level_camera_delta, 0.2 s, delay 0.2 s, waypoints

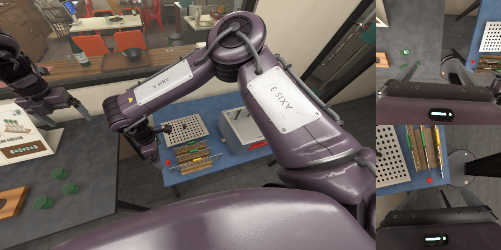R -120 507 224, 20 98 -6, 21 -10 -97, 110. L -430 359 289, 0 100 0, 97 0 24, 110. Base. Camera 720, 0 80 60, 100 0 0

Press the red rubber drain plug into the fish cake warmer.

R503501524512491495500 L500500500500500500500 B500500500
